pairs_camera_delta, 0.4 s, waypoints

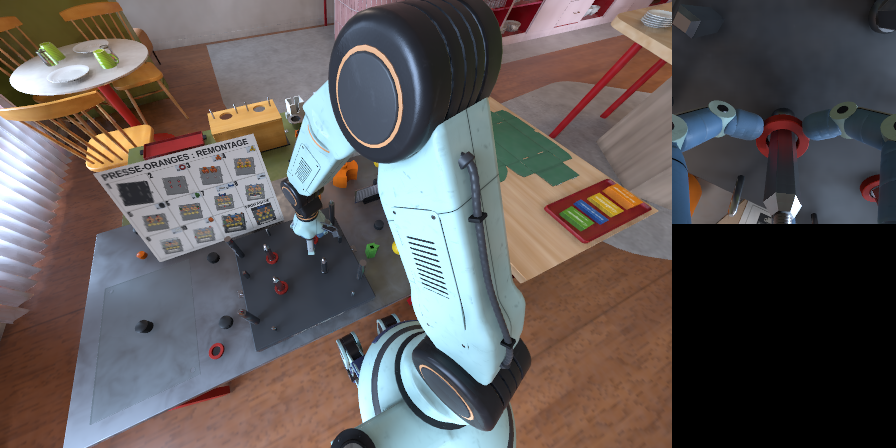R -75 52 715, 0 54 84, -84 46 -29, 33, tips 0 -25 132, 21 11 132, -22 12 132. Base. Camera 1489, 0 -53 -85

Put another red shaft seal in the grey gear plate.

position x=+0 y=+3 z=+6 grip=-15 thumb thumb_x=+0 thumb_y=+3 thumb_z=-1 index index_x=-3 index_y=-1 index_z=-2 middle middle_x=+4 middle_y=-3 middle_z=-2 | base forward=+0 left=+0 turn_left=+0.0
